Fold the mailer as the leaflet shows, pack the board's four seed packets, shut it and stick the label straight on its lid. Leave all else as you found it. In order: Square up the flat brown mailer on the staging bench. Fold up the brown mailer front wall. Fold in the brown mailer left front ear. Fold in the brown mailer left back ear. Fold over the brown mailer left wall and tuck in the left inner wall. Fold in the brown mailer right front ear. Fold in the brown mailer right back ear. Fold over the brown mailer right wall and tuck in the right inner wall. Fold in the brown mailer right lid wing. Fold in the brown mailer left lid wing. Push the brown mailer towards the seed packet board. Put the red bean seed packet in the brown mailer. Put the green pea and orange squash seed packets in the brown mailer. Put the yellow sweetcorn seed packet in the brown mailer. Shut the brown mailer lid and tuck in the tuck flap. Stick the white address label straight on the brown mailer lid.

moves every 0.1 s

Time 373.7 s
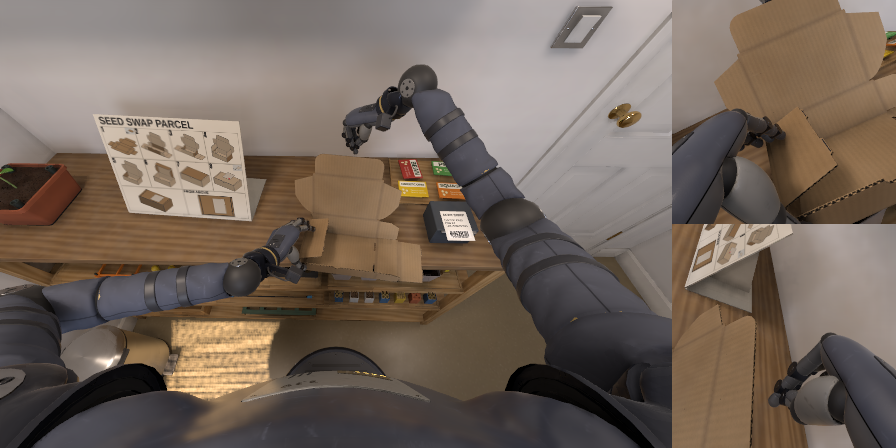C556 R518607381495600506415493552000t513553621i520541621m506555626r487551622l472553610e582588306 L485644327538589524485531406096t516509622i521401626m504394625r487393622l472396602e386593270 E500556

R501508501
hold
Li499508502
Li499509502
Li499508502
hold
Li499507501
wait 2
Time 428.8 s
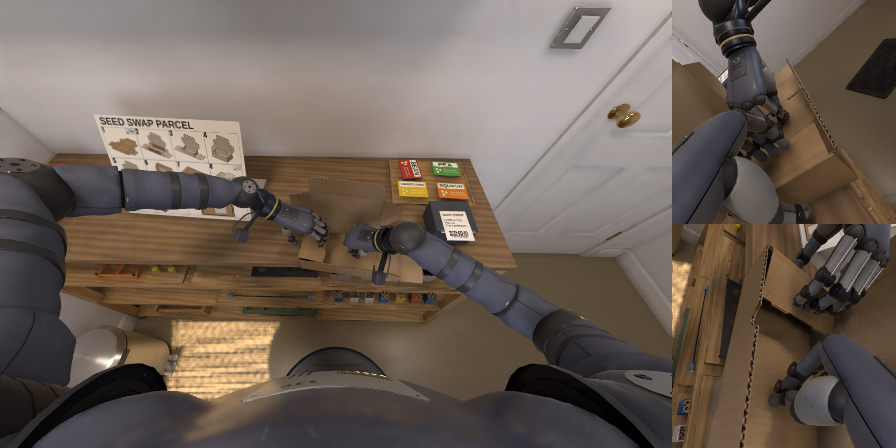C556 R520658329503599512413497549000t513553621i520541621m506553624r487551622l472553610e604614266 L485647332517599498403517515059t515490624i521416625m504417625r488416621l473414609e399561303 E500556

L503502501500500503500t501489500i500505500m500503500
L506502501500500505500t501477497i499511499m500506499r500505500l500505500
L507502501500500506500t503466492i499517497m500511498l500503500
L507502501500500507500t503467489i499519496m500512498r500508500l500507500
L509501500501500506500i500515497
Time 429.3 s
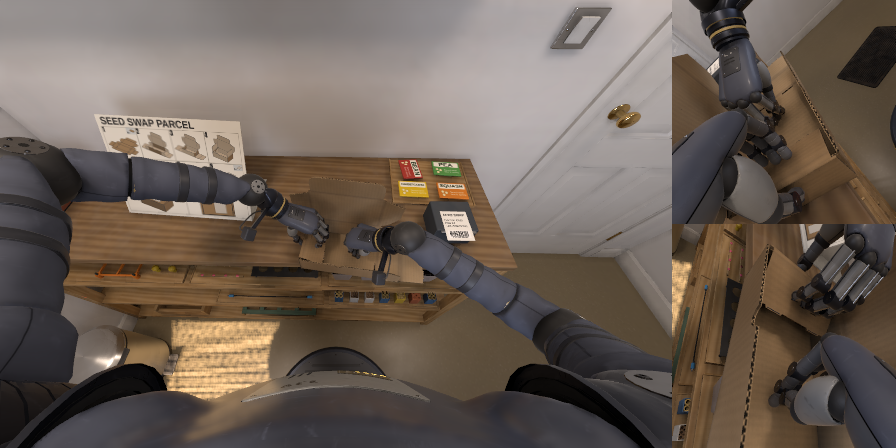C556 R521658329504599512413497549000t513553621i520540621m506553624r487551622l472553610e605614266 L487648332507600499401507514030t516476623i520432623m504430623r488424621l473423609e405556306 E500556

R502509500 L511500500501501506500t501478494i500505500m500503500
R502509500499499500500 L511501500500501506500t501487497i500497501m500497501
L509502500501500506500t500493498m500497501
L507502500501500506500t500496499i500499500m500500499
L505503500500500506500t500496499i500503499m500503499r500501500l500501500
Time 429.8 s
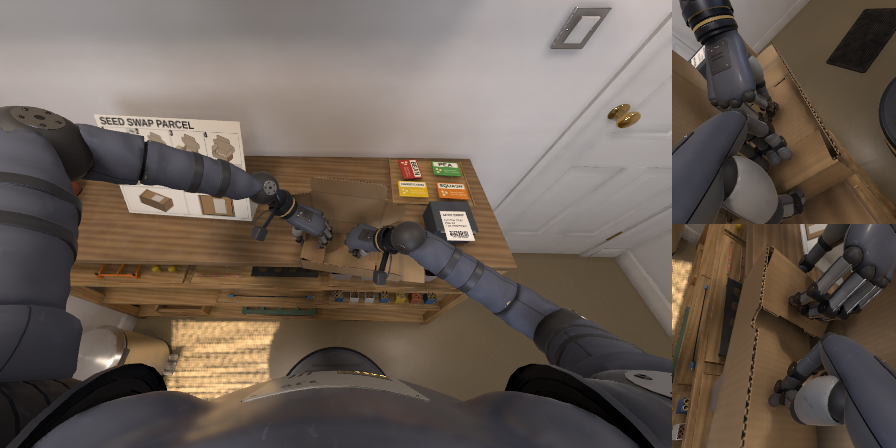C556 R521658329503599512413497548000t513553621i520541621m506553624r487551622l472553610e605613266 L488648332495600501401495515034t516480624i520432624m504430623r488427621l473425609e412549311 E500556

L503504501500500506500t499500501i501496502m500499502
L502504501501501506500t500489499i501499501m500498502r500505500l500505500
L501504501501501506500t501475494i500507499m500501500e515493506
L501505501501500506500t501476494i500509498e513495505
L501505501500500505500t501476494i500509498m500505499r500502500l500502500
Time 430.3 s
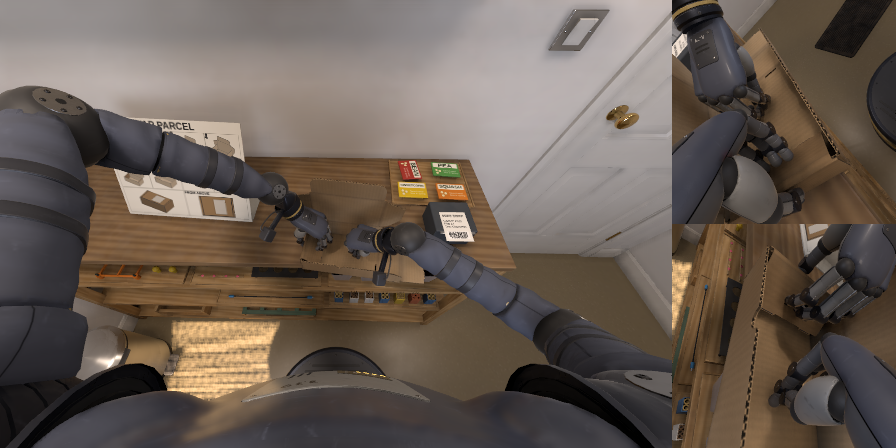C556 R521659329503599512413497548000t513553621i520540621m506553624r487551622l472553610e605614265 L487650332484599503402484515029t515476624i521433624m504431624r488432621l472430609e420545314 E500556

L502504501500500503500t502477494i500508498l500502500e506501502
L502505500t502477494i499509498m500503500r500502500l500502500
R500510500 L503505500500500501500t502476493i499508498m500503500l500502500e499505500
L502504500t502475492i500509498m500503500r500502500l500502500
L502505500500500501500t503474491m500503499r500502500l500502500
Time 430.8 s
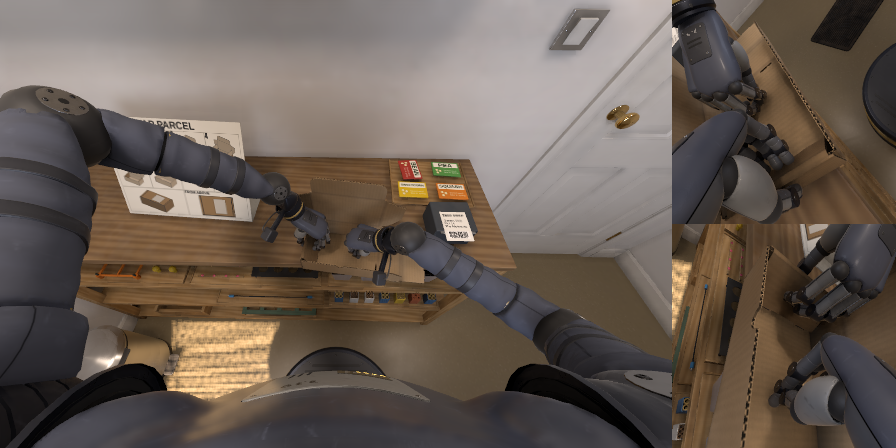C556 R521659329504599512413497548000t513553621i520540621m506553624r487551622l472553610e604614266 L486651333481598503403481514019t515471623i521438624m504436624r488435621l472433609e420545314 E500556

L503506501500500502500t503473491i500509497m500503499r500503500l500502500e502505501
L504505501t503473491i499509497m500503499l500502500
L504504500t503473490i499509497
Lt503471489
Lt504471488i500509497m500503499
hold
Lt503475491i500507498m500502500
Lt503478493i500505499m500501500
Lt502480493i500504499
Lt502482494i500503499m500499500
Lt502480494i500504499m500501500
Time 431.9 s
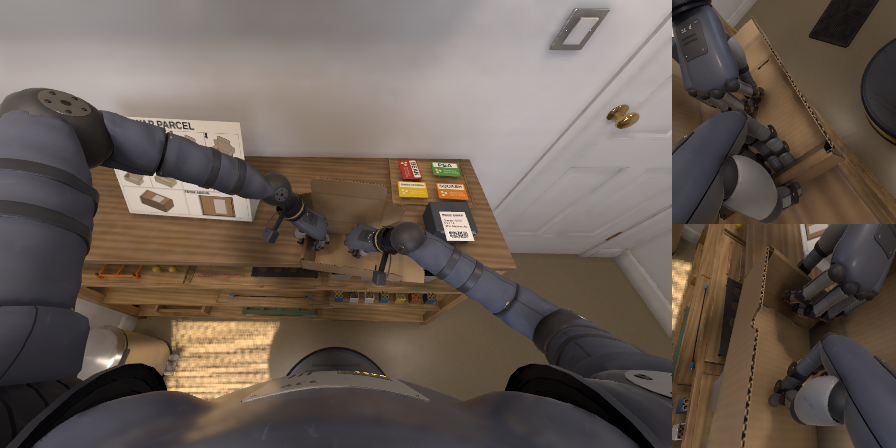C556 R521658329503599512413497548000t513553621i520540621m506553624r487551622l472553610e604614266 L486651333479598504403479514017t515470623i521440624m504438623r488437621l472435609e420545314 E500556

L502504501499501499500t503472489i500508497m500502499
L500504501499501498500t504467486i499511496m500504499e491512497
L499504501499500498500t505464483i499513495m500505498
L498504502499500498500t505462482i499516494m500508497r500503500l500503500e489513496
L498505502499501498500i500517494m500509497
